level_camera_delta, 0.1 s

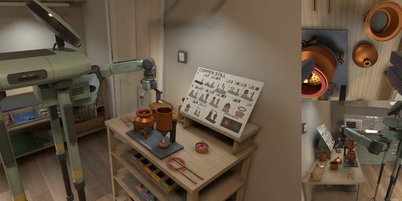R 0 541 1295, 6 100 -8, 78 1 63, 120. Base. Camera 715, 0 38 93, 100 0 0

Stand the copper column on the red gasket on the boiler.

R518516548497485496500
